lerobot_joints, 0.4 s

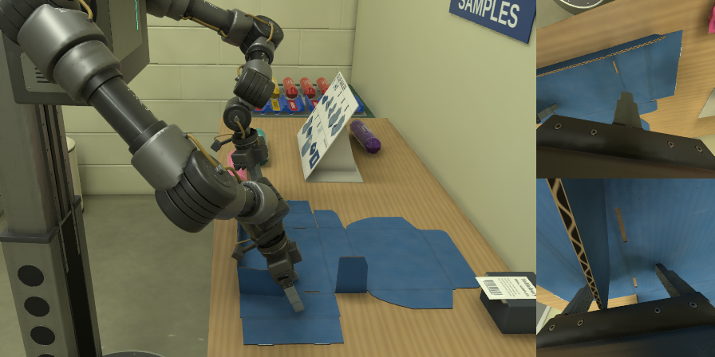R joints 47 24 -94 82 -34 -49 117, 503 -145 18, 40 4 -92, -9 100 0, 100. L joints 66 23 -109 113 -72 -47 156, 405 162 126, 27 1 -96, 37 92 12, 0. Torso joints 939. Base. Camera 456 -1122 757, -2 90 -43, 100 3 3
{"right_j1.pos": 47.2, "right_j2.pos": 23.6, "right_j3.pos": -94.2, "right_j4.pos": 81.5, "right_j5.pos": -34.3, "right_j6.pos": -48.7, "right_j7.pos": 117.5, "right_grip.pos": 91, "left_j1.pos": 66.3, "left_j2.pos": 23.0, "left_j3.pos": -109.0, "left_j4.pos": 112.9, "left_j5.pos": -72.2, "left_j6.pos": -46.8, "left_j7.pos": 155.9, "left_grip.pos": 0, "t1.pos": 939.0, "forward.pos": 0.0, "left.pos": 0.0, "turn_left.pos": 0.0}

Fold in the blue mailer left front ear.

{"right_j1.pos": 46.8, "right_j2.pos": 23.1, "right_j3.pos": -95.3, "right_j4.pos": 79.9, "right_j5.pos": -31.8, "right_j6.pos": -48.2, "right_j7.pos": 116.2, "right_grip.pos": 91, "left_j1.pos": 62.1, "left_j2.pos": 26.4, "left_j3.pos": -115.0, "left_j4.pos": 121.9, "left_j5.pos": -73.6, "left_j6.pos": -53.0, "left_j7.pos": 166.5, "left_grip.pos": 0, "t1.pos": 938.9, "forward.pos": 0.1, "left.pos": 0.0, "turn_left.pos": 0.0}
